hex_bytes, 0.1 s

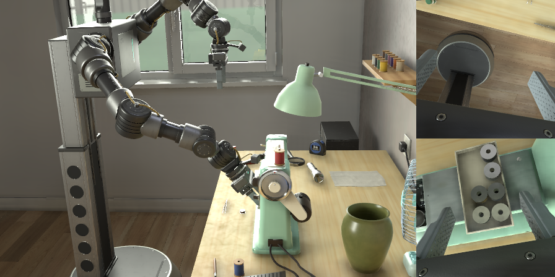R 149 696 1496, 64 77 -8, -13 0 -99, 78. L 33 379 1904, 0 100 0, -13 0 -99, 110. Camera 791, -1 30 95, 100 5 0

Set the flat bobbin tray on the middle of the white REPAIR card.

7D28027A08008008004A1800800800800800800000
